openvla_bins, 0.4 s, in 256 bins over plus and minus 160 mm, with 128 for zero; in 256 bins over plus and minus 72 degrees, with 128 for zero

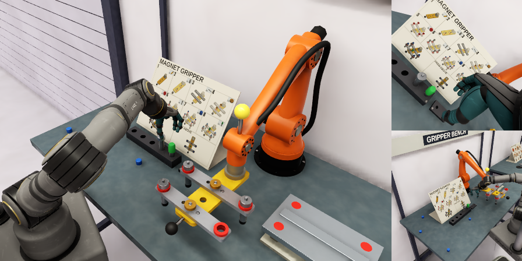R -87 4 996, -2 81 59, 70 -41 59, 46, tips 13 10 104, 18 69 105, 3 68 105. Base. Camera 782, 1 -80 -60

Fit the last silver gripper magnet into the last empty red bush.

109 117 184 128 122 124 146 128 128 128 128 128 128 128 128 128 128 128 128
